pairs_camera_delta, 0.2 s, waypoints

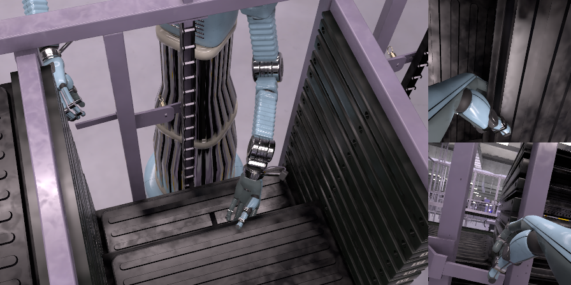R -385 -99 1701, 50 68 54, 8 59 -81, 39, tips 16 61 127, 25 117 127, 6 117 127, -11 118 122, -27 121 106. L 76 251 1750, -45 77 -46, -6 -54 -84, 12, tips 16 -69 128, 24 -94 126, 7 -100 128, -11 -102 123, -28 -96 106. Camera 2614, 3 -53 -85

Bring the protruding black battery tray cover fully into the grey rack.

R: position x=+0 y=+0 z=+0 grip=+1 thumb thumb_x=+0 thumb_y=+0 thumb_z=+0 index index_x=+0 index_y=+0 index_z=+0 middle middle_x=+0 middle_y=+0 middle_z=+0 ring ring_x=+0 ring_y=+0 ring_z=+0 little little_x=+0 little_y=+0 little_z=+0 | L: position x=+0 y=+0 z=+2 rotation rx=+0.3 ry=-0.1 rz=+0.0 grip=-12 thumb thumb_x=+2 thumb_y=-20 thumb_z=-6 index index_x=-2 index_y=+7 index_z=-2 middle middle_x=-1 middle_y=+8 middle_z=-3 ring ring_x=+0 ring_y=+4 ring_z=-1 little little_x=+0 little_y=+0 little_z=+0
